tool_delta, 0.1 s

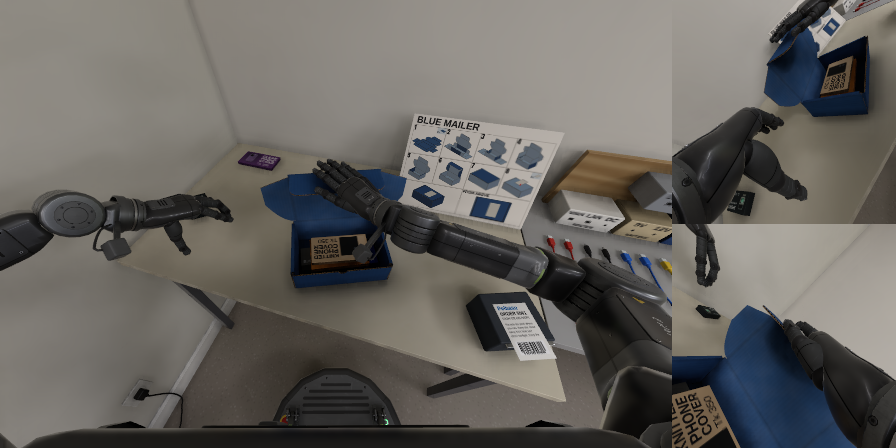R 7 420 419, -33 78 53, -56 -62 55, 30, tips 55 103 76, 27 143 97, 5 154 102, -17 145 97, -40 121 88. L -300 436 339, 15 98 15, -69 21 -70, 96, tips 15 12 123, 21 -104 125, 4 -106 125, -13 -106 121, -28 -105 102. Base. Head 0 49. Camera 1409, 0 76 64, 100 0 0

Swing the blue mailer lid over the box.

R494523477513507504499t500501499i500500500m500500500l500499500 L499500500t500500500i500498500l500500500 B500500500 E500500
